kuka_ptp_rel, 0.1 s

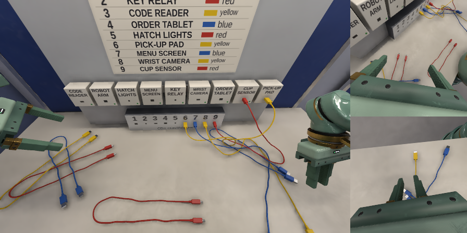R joints 55 81 -51 121 161 -153 -84, 287 -412 113, -49 -8 -87, -15 99 -1, 27. L joints 102 91 -85 122 137 -74 -16, 425 316 215, 29 -57 -77, -89 -45 0, 110. Torso joints 282. Base. Head -3 44. Camera 171 -4 501, 72 -4 -70, -5 -100 0

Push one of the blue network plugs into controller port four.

R: PTP_REL {A1 1.37, A2 -0.80, A3 -2.54, A4 0.09, A5 -2.45, A6 -0.22, A7 -3.51}
L: PTP_REL {A1 -0.37, A2 -0.06, A3 -0.41, A4 -0.10, A5 -0.37, A6 0.58, A7 -0.51}
SET_torso({t1 3.0})
